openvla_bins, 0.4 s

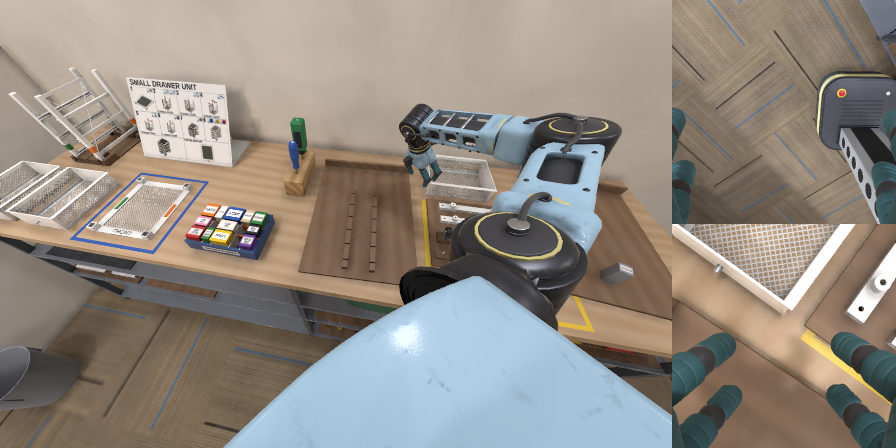R 291 -167 753, 39 40 83, 44 71 -55, 55, tips 19 -36 131, 19 35 131, -19 35 131, -19 -36 131. L -535 244 135, 0 60 80, 75 -53 40, 112, tips 19 66 131, 19 -66 131, -19 -66 131, -19 66 131. Base. Head -41 53. Camera 1398, 0 -60 -80

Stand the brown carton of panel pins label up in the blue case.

194 107 146 132 151 145 126 128 128 128 128 128 128 128 128 128 128 128 128 128 128 128 128 128 128 255 128 128 128 128 128 128 128 128 128 128 128 128 128 128 128 128 128
